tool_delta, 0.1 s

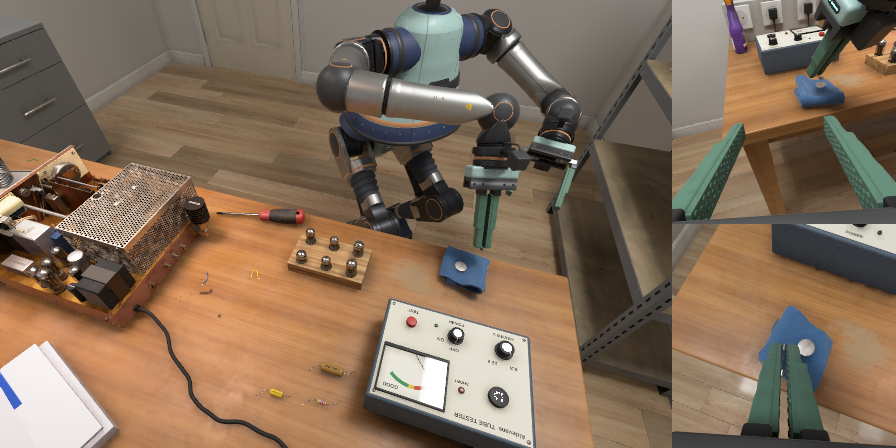R 280 495 414, -2 82 -57, -100 0 4, 5. L 411 480 521, -47 33 -82, -87 1 50, 80. Camera 574, 1 74 68, 100 -1 0

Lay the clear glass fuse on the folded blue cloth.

R500499501500500500499 L500500500
